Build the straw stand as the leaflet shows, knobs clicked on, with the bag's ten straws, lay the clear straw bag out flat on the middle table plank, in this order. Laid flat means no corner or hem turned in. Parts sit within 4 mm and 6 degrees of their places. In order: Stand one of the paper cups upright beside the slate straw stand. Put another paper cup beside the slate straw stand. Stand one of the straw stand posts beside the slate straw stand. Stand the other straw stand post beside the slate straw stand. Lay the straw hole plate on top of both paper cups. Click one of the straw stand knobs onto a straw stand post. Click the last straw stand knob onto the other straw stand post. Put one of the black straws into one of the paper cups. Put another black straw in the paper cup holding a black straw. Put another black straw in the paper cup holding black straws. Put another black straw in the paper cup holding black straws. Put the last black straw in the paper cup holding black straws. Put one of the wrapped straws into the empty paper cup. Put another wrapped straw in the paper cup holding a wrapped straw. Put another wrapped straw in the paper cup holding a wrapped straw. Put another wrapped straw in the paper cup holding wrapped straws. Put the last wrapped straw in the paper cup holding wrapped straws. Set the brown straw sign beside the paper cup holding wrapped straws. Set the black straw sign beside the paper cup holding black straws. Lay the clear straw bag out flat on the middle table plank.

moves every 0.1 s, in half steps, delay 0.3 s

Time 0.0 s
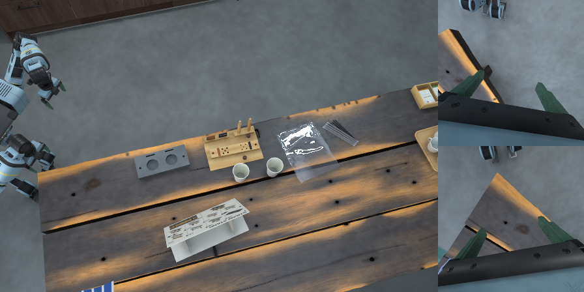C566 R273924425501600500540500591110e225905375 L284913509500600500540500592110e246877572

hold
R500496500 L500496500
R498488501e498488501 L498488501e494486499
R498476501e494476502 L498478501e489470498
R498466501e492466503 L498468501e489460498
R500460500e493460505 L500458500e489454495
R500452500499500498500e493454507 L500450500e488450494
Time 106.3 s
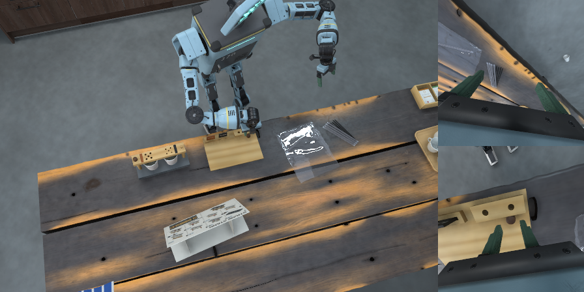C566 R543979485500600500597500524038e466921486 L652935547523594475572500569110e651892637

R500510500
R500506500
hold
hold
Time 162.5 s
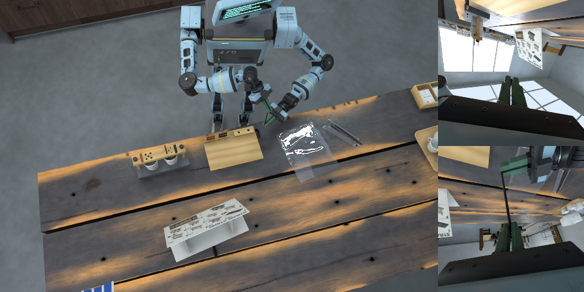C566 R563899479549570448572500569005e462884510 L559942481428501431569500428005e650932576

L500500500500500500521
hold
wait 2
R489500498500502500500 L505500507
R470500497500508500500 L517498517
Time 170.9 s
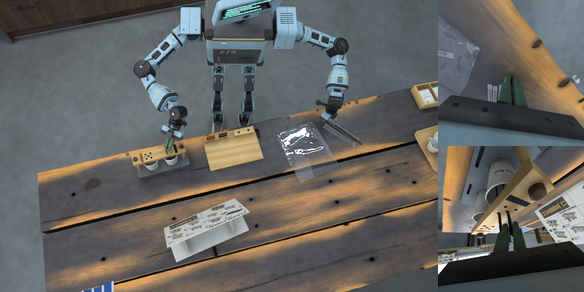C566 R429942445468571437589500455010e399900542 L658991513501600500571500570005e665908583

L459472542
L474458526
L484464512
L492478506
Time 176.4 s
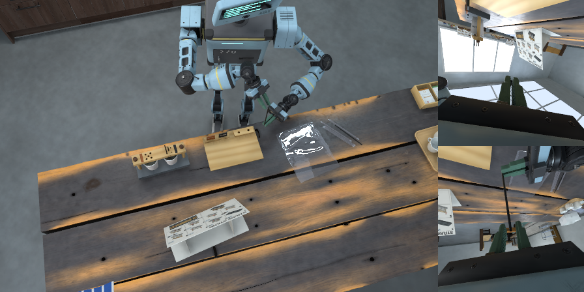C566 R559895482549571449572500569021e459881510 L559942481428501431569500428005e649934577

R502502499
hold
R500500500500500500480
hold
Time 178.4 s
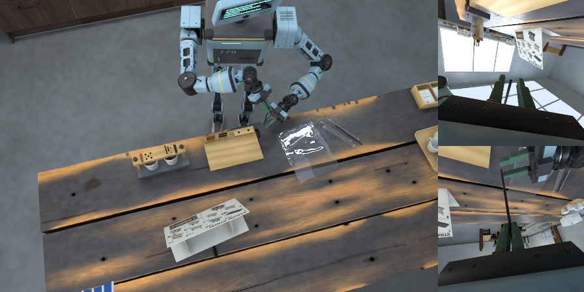C566 R562899479549571449572500569005e461883510 L559941481428500431569500428026e649934577

R395500484500532500500e430496508 L548508519520484500500
R387500483501534502500e428498512 L565516508526480501500
R388498482501534502500e432498515 L573518499527480500500
R388504482501536502500e433502516 L575522498530478501500
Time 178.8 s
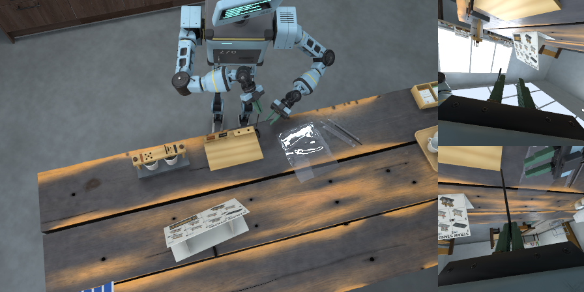C566 R551899477542570443580500560005e453883511 L565942485429504429571503429026e653930583

R388502482500536500500e435500519 L576520500530478501500
R388500484500534500500 L576520500529478499500
R388500484501534502500 L576520500530478498500
R388500484501534502500 L576520500530478498500
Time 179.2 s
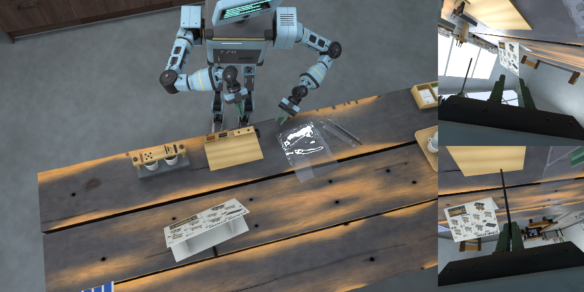C566 R523899472525571434594500534005e438883514 L582946486442521421582518445026e660920588

R388500484501536502500 L577520501530478501500
R387500487500536500500e443496531 L576522502530478501500e521420485
R390498488498534501500e446492534 L576520502529478499500
R397500487498532501500e452496532 L571518503528480497500
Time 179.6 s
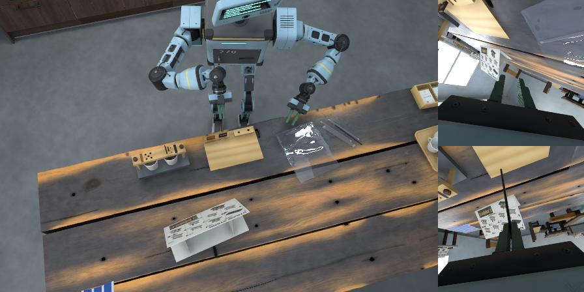C566 R499899469507571430600500510005e424884519 L598951486455539420589528464026e666905589

R399500486501532502500e456498531 L568518503527480500500
R395502487501532502500e457500533 L568522503529480499500
R389498486500534500500e458498535 L576516502529478499500e489404451
R391502482500534500500e464500533 L576520507529478499500e484412450
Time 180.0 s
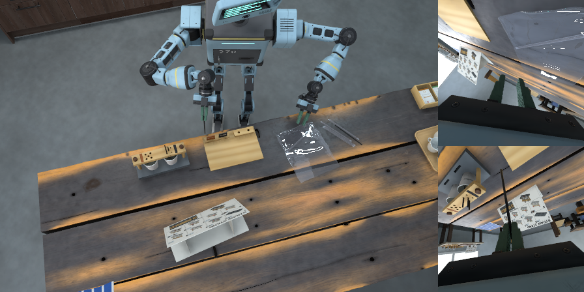C566 R476899466489571430599500485005e412883526 L614955487468556424593533485026e670887584

R399504476500532500500e473500527 L576520507530478498500e478420449
R417506471500520500500 L575518505532478499500e472428444
R433512465501510502500 L576520507532478499500e465432437
R445512458 L575518505530478501500e457438430
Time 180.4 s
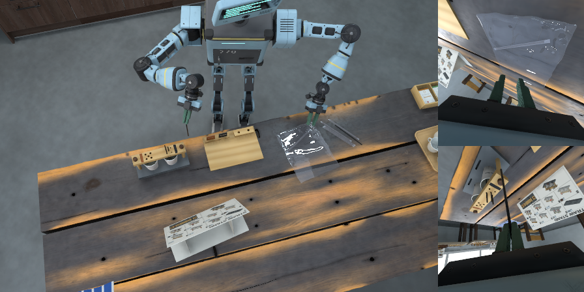C566 R455899463475571434593500464005e404883533 L628959488478570432594534504026e669868574

R452514453 L573520506530478501500
R459512456 L573518506530478498500
R468510462497500500500 L573518506530478498500
R479508474 L575518508532478499500
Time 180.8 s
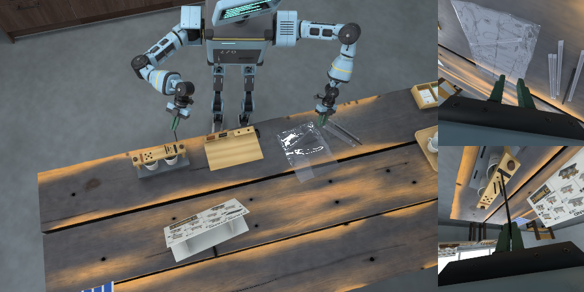C566 R440901455468571438589500454005e400883537 L644963490488584447591531527026e662854561

R488504484 L575518508532478499500
L572516508529478499500
R499500498 L572518508529480499500
R500500500 L570516509529480499500e464556447
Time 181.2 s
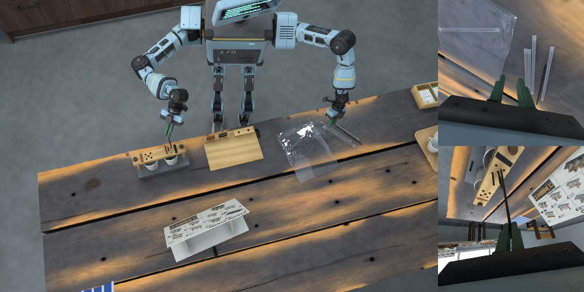C566 R432903447468571437589500454005e400885537 L663968492496595469584520550026e648847542

L562514507527482500500e480562462
L549510507522484499500e497550482
R500502500 L536510506516490498500e507538495
L522504504509494499500e506524498
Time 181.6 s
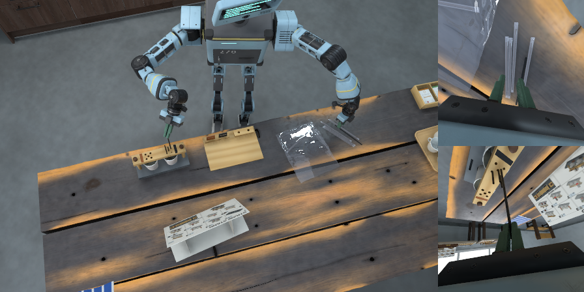C566 R432903446468571437589500455005e400885537 L678971493499599489575508566026e637856527

L512502503504496499500
L506502501
hold
hold
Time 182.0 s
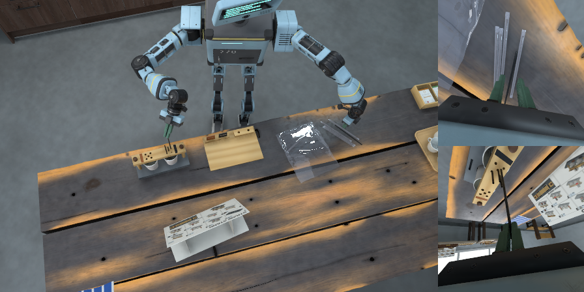C566 R432903446468571437589500454005e400885537 L685972494500600500570500571026e637864525

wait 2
L500478500
L500458500
L500442500
L500440500
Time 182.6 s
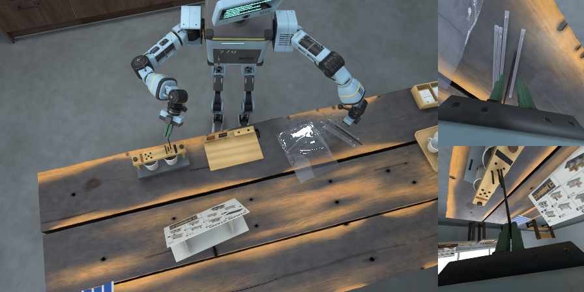C566 R432903446468571437589500454005e400885537 L685972494500600500570500572026e637865524

L500452500
L501472502
L500488500
L500494500
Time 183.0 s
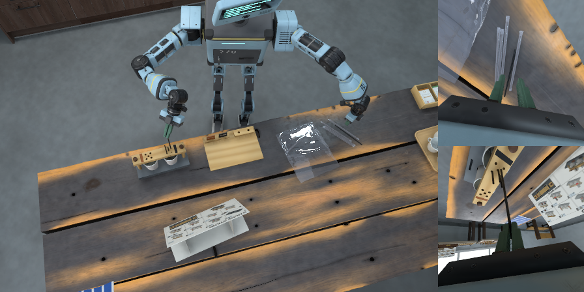C566 R432903446468571437589500454005e400885537 L685961494500600500570500572026e635856526

L500498500
hold
hold
hold
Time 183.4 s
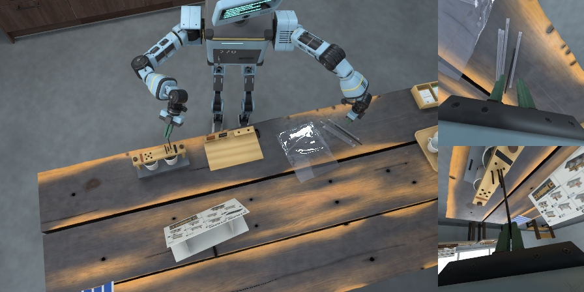C566 R432903446468571437589500454005e400885537 L685958495500600500570500572026e635853526

L503498500
L508494501498500501500
L515488504496500501500
L520484508493498500500
L525482511493498500500
L532478514491498501500
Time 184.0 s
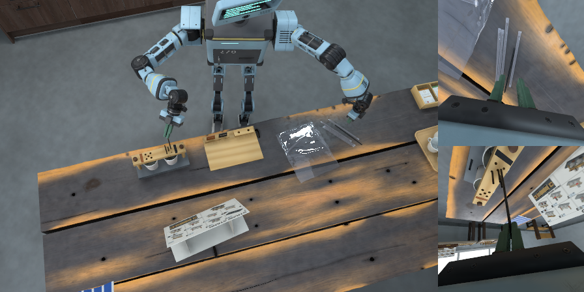C566 R432903446468571437589500454005e400885537 L686957495500600499570501572026e635853527

L537476518488500501500
L540476521487500502500
L540476525485498503500e531486539
L542476531482498503500e534486544
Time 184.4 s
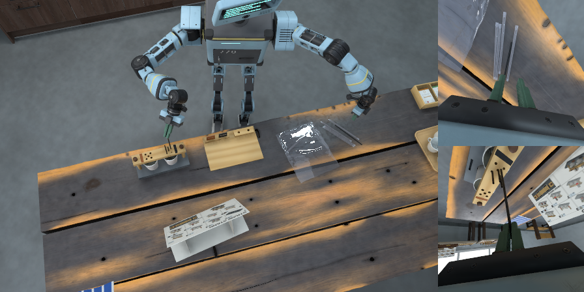C566 R432903446468571437589500455005e400885537 L692952497499600493569506572026e639851531

L542478534482500503500e536488550
L542484539482500503500e539492558
L542490541481498504500e541498561
L537496542478498504500e542502566
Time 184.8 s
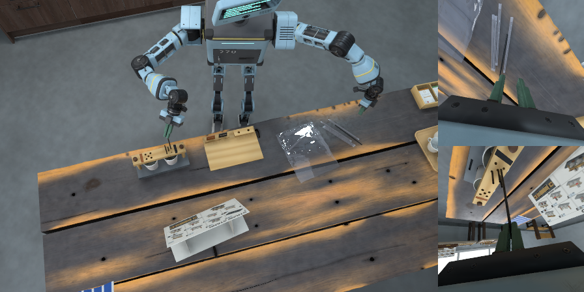C566 R432903446468571437589500455005e400885537 L701947503497598481568516571026e646847540

L531508544478500504500e542510569
L524520544476502505500e541520571
L517526530471506501500e540526572
L508540511471510494500e537536565
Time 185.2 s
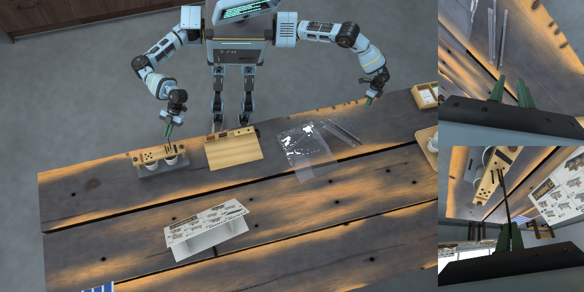C566 R432903446468571437589500455005e400884537 L709946512495594466567528569026e655846553

L501544484471514484500e531540557
L495540462473514475500e524540544
L489536451476514470500e518538536
L485530444481514470500e514538527
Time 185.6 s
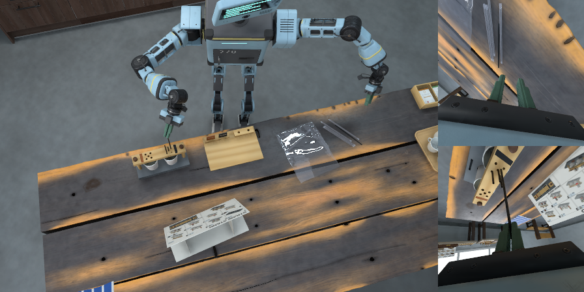C566 R432903446468571437589500455005e400885537 L712952517493587451570539559026e663852568

L482524441484514467500e512538523
L479522444490514465500e512542521
L474516443493512466500e510540520
L469512443497512468500
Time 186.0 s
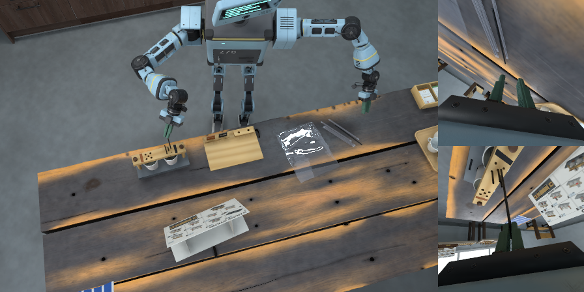C566 R432903446468571437589500454005e400885537 L710960507503577436583533544026e668861576

L464512447502512469500
L464502447505512469500e505546511
L467500450507510473500e501548509
L474496457513506476500e501550504
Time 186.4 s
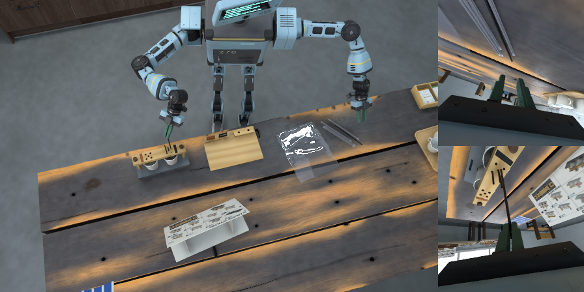C566 R432904446468571437589500454005e400885537 L703964493516571431594511533026e670870580

L486494470516500481500
L497492482521494488500
L505494494523488494500
L507494503522486499500
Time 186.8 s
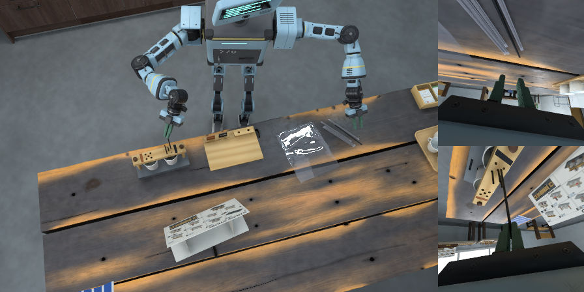C566 R432903446468571437589500454005e400885537 L697963483526572435596490527026e670880582

L503496510522486504500
L498496514525488507500e494536492
L491498519524490510500e493540493
L484498522527494513500e491536491
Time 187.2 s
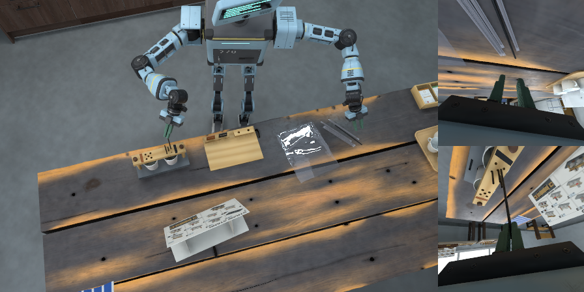C566 R432903446468571437589500454005e400885537 L697962482533580450593482533026e670888581

L480494520523496515500e492532489
L476496522522496516500e492532489
L478494521520496518500e491530487
L478490518517494517500e490530485
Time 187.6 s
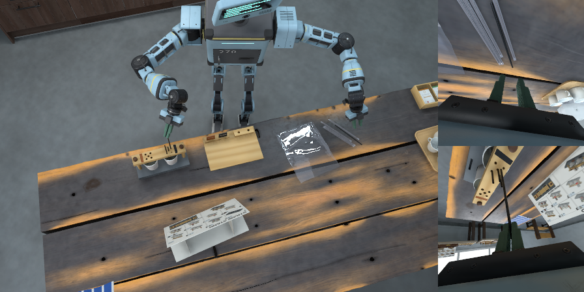C566 R432903446468571437589500454005e400884537 L695961486528590467592484535026e668895579

L480494517516488518500e487532482
L486494515513484515500e487530482
L492492513510478515500e486530480
L495496513510474515500e485530479
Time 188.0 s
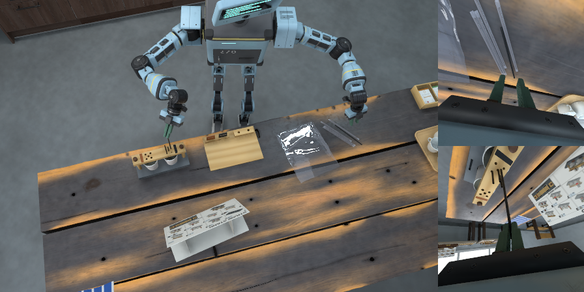C566 R432903446468571437589500454005e400885537 L690959490517597481593491537026e666902577

L495498511509472513500e485526479
L497500510507472510500e485524479
L499500508507472510500e484522482
L496502508507476507500
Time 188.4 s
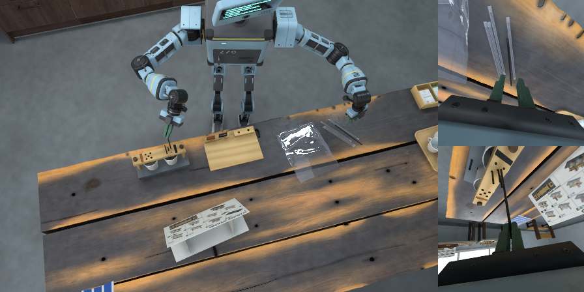C566 R432903446468571437589500454005e400885537 L688958493509599490587497549026e664908573

L495504506507480507500e488516484
L496502505505482507500e488514487
L498502504503488505500
L500502503503494500500
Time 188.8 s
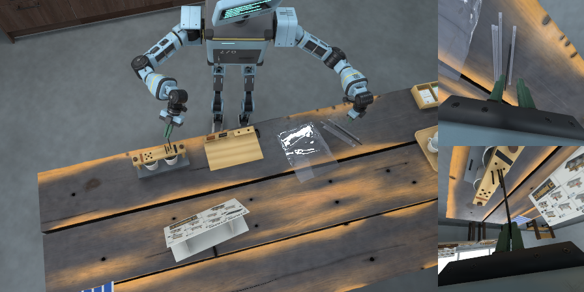C566 R432903446468571437589500454005e400885537 L687958495503600498575500567026e661912569

hold
L497500500500498500500
hold
L500500500
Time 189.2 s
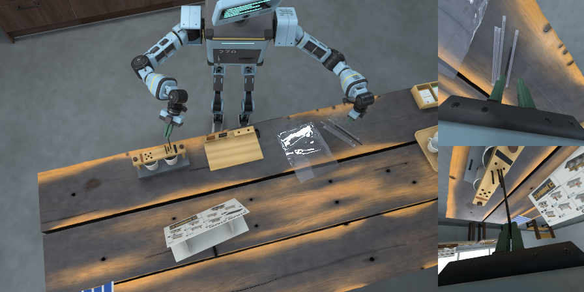C566 R432903446468571437589500454005e400885537 L687959495500600500569500572026e659914567

L500502500500500500493
R504504495 L492510506
R507510490 L479522515
R506514488 L463540527
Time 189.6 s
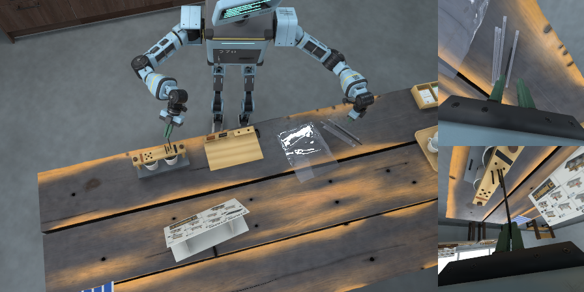C566 R432903446468571437589500454005e400885537 L687959495500600500568500573025e659914567

R502514489 L445558540
R500514493 L436570548
R498514497 L433572551500502500500
R499510498 L436568548e478546555
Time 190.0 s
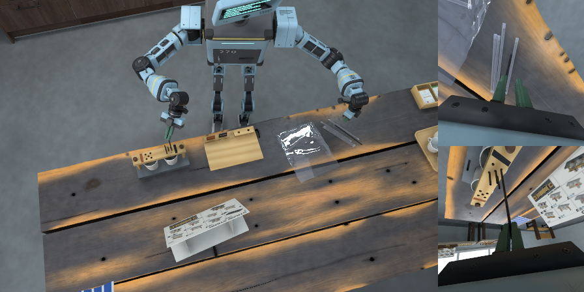C566 R433905444468571437589500454005e401885536 L682963499500600500568500573019e659917572

R500506500 L440564543
R500502500 L456558531501500502500
L474548519
L489538508
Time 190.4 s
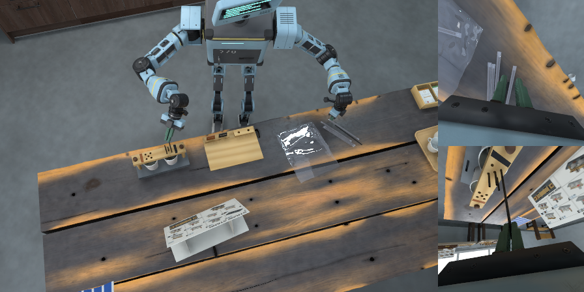C566 R433908443468571437589500454005e402887536 L667980510500600500569500572019e655927585

L497526502
R500502500 L500512500
L500506500
L500504500
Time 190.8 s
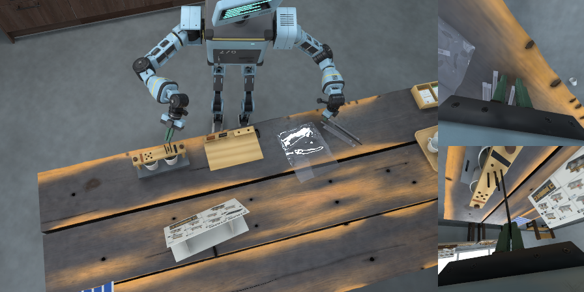C566 R433908443468571437589500454005e402887536 L661989514500600500569500572019e652932590

hold
hold
R500514500 L507500493
R500530500 L517500486
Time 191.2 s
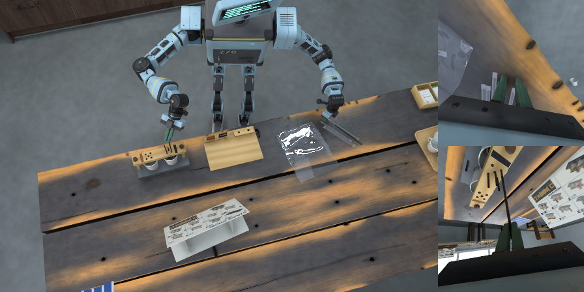C566 R433908443468570437589500454005e402887536 L661991514500600500569500572019e651933590

R500542500e498510504 L520500480
R502548499 L522500479
R500556500 L522498479
R500564500 L522500479
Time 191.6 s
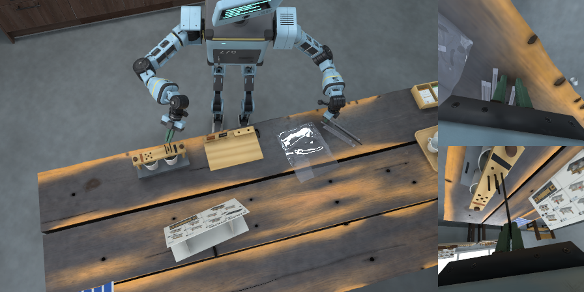C566 R433911443468571437589500454005e402888536 L663991512500600500569500572019e651932588

R500566500 L524500478
R501566502 L524500478
R501562502 L522500479
R500560500e502518503 L520500480
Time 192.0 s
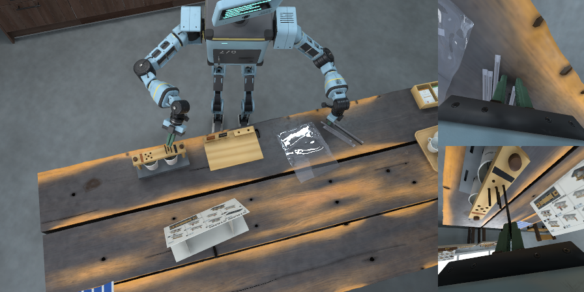C566 R433925443468570437589500454005e401893537 L668991507500600500569500572019e652931583

R500548500 L520500480
R501534502 L516500484
R501518502 L509500491
hold
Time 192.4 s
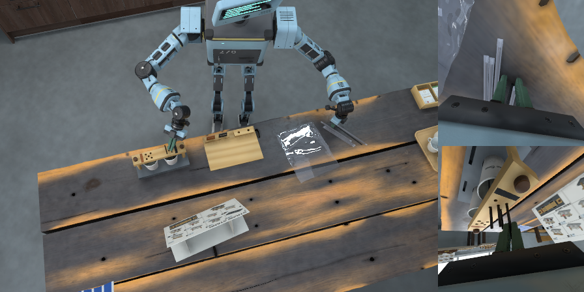C566 R433938443468571437589500454005e402898538 L673991503500600500569500572019e652930577

L500500500
R500498500500500500514 L500500500500500500481
R502498499500500500505
hold
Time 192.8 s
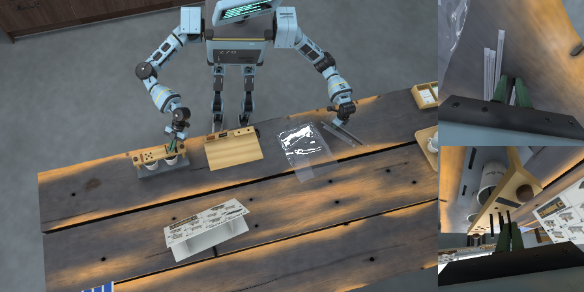C566 R433941443468571437589500454005e402900539 L675991501500600500569500572019e651930574

R500500500
hold
hold
L500498500
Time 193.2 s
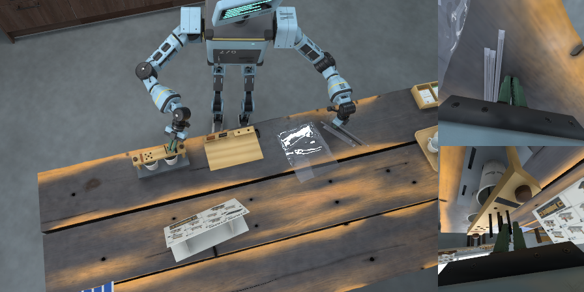C566 R433941443468571437589500455010e402900538 L675991501500600500569500572005e651930574

L500486500
L500474500
L500466500
L500466500
L500474500
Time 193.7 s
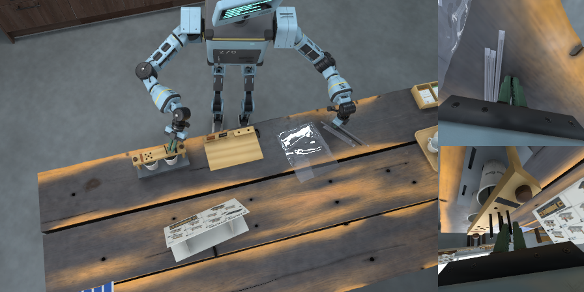C566 R433941443468571437589500455010e402900538 L675991501500600500569500572005e652929574

L500486500
L500494500
L499496498
hold
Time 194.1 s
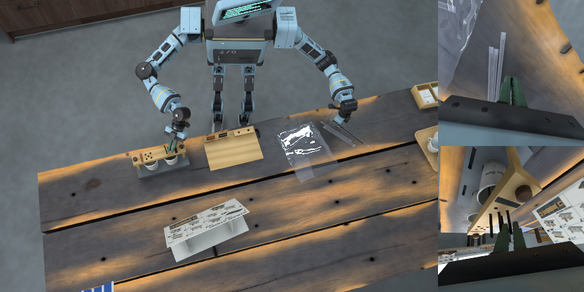C566 R433941443468571437589500454010e402900538 L675983501500600500569500572005e653927575

hold
hold
R508486511500494500500 L489496498494502499500
R519470526500484500522 L473490493488506497500
